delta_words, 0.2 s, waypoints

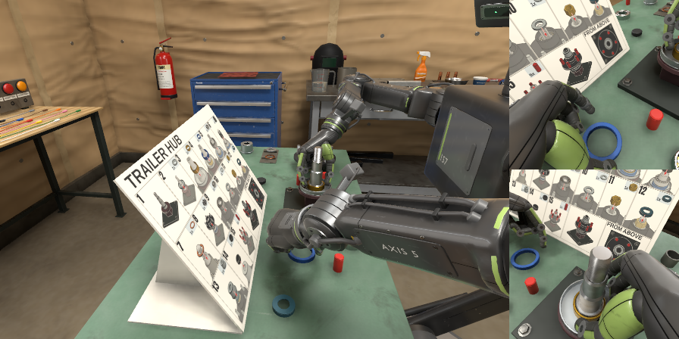R 149 345 651, 3 88 -47, -99 -2 -10, 27, tips 16 19 124, 15 76 125, 6 45 63, -10 43 56, -22 42 51. L 85 388 468, 29 87 39, 78 1 -63, 44, tips 15 -6 124, 15 -88 125, 6 -44 75, -10 -40 66, -21 -39 59. Base. Camera 423, -1 43 90, 100 2 0

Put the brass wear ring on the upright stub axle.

R up 7 open 1t500499500i500501500m500500500r500500500l500500500 L right 1 down 16 tipaway 0 open 1t500501500i500500500m500500500r500500500l500500499 B500500500
